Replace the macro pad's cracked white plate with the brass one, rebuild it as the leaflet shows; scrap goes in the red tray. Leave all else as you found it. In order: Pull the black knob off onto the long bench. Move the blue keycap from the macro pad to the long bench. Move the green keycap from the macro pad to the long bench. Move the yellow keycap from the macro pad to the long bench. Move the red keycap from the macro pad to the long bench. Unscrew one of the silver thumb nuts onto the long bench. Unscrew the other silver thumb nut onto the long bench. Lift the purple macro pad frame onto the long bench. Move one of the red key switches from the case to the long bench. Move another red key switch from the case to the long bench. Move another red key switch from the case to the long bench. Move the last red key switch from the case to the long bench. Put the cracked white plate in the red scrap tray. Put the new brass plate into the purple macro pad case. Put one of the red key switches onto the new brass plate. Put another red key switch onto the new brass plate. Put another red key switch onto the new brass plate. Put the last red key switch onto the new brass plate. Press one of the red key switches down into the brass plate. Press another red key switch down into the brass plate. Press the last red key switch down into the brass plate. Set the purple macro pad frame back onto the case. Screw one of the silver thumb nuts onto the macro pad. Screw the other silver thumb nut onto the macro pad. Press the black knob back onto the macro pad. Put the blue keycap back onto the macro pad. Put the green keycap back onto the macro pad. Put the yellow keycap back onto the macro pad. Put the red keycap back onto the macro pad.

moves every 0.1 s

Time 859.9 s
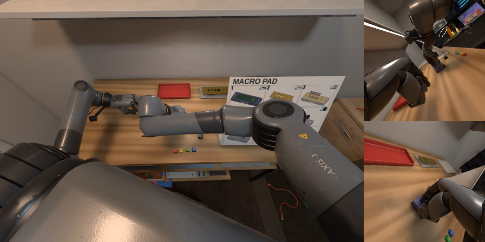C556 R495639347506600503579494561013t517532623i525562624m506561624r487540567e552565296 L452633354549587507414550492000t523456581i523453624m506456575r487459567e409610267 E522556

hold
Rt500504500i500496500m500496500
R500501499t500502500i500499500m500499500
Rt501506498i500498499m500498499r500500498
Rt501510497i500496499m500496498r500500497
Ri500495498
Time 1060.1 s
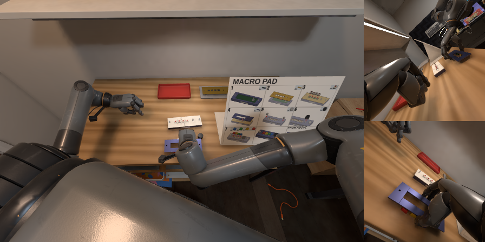C556 R503644321502599515493485599052t517511624i526579625m506580625r486543557e588567287 L452633354549587507414550492000t523456581i523453624m506456575r487459567e409610267 E522556

hold
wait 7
R500501500t500505500i500497500m500497500
Rt500499500i500499500m500499500
Ri500501500m500501500
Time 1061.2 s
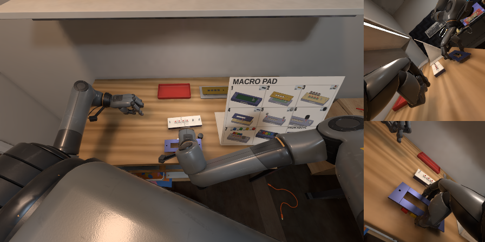C556 R503645322501599515493485599054t516510624i527580625m506580625r486543557e588567287 L452633354549587507414550492000t523456581i523453624m506456575r487459567e409610267 E522556

Rt500498500i500502500m500502500
Rt500498500i500503500m500503500
Rt500497500i500503500m500503500
Rt500493500i501507500m500507500r500499504
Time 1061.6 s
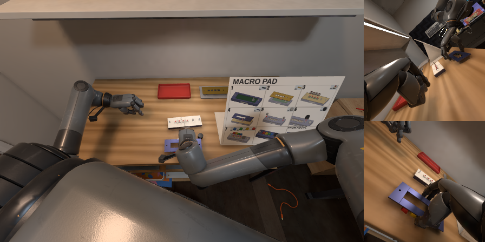C556 R503645322501599515493485599058t516509624i527583625m506584625r486543557e588567287 L452633354549587507414550492000t523456581i523453624m506456575r487459567e409610267 E522556

Rt501492500m500505500r500498506
Rt501492500i500504500r500497507
Rt501494500r500499505
Rr500500504
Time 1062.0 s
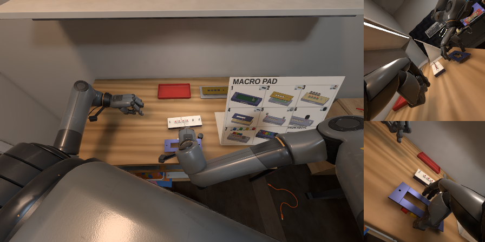C556 R503645322501599515493485599069t517503624i527588625m506588625r487540564e588567287 L452633354549587507414550492000t523456581i523453624m506456575r487459567e409610267 E522556

hold
Rr500500502
hold
Rt500499500
R500498499t499500500
R500492499t500505500i500498500m500498499r500500499
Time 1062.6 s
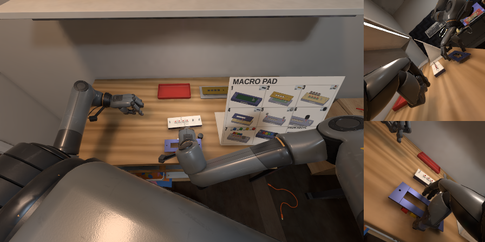C556 R503645322501599515493485599070t517502624i527588625m506588625r487540566e588567287 L452633354549587507414550492000t523456581i523453624m506456575r487459567e409610267 E522556

R500485503t500509500i500496500m500497499r500500497
R500481508500502500500t500511500i500496500m500496499
R501482514498503500500t500499500i500503500m500503501r500500501
R501487521497504500500m500504501e498490504
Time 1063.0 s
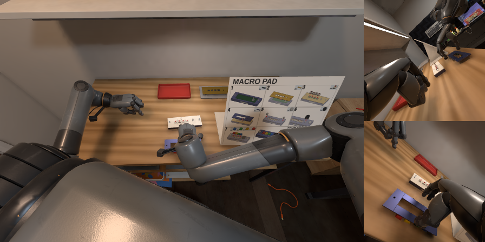C556 R503637325502599514495486599059t517510624i527585625m506585624r487540564e589564288 L452633354549587507414550492000t523456581i523453624m506456575r487459567e409610267 E522556

R501491526497505501500e496491505
R501492527497506501500r500500501
R501493525497505501500
R501494521497504501500
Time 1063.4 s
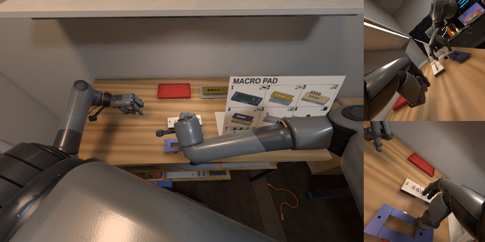C556 R504634335501600509503491600068t517505624i527589625m506589625r487540566e587561290 L452632354549587507414550492000t523456581i523453624m506456575r487459567e409610267 E522556

R502496516498503500500
R502497512499503500500
R501498508
hold
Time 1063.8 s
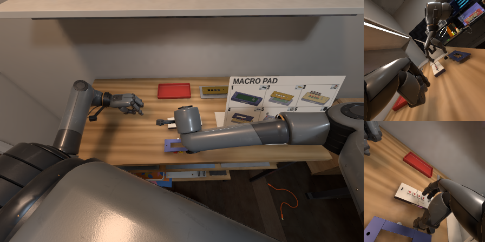C556 R505632341501600506507494600068t517505624i527589625m506589625r487540566e586560290 L452632354549587507414550492000t523456581i523453624m506456575r487459567e409610267 E522556

hold
hold
Rt500499500i500501500m500499499
Rt500495500i501505501m500488497
Rt500489499i501510500m500466481
